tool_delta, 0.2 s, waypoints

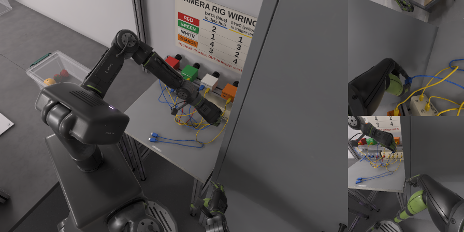R 101 950 313, -44 78 44, 71 0 70, 96, tips 15 -12 123, 21 106 124, 4 106 125, -13 107 122, -28 104 102. L 182 932 641, 53 81 26, -51 5 86, 5, tips 12 -32 124, 16 -58 125, 7 -46 62, -10 -44 55, -22 -42 50. Base. Camera 1085, -1 81 58, 100 1 0

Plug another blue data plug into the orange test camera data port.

R499500499500500500500 L465529496489498475495t504476491i504523489m500501502r500500500l500500500 B500500500
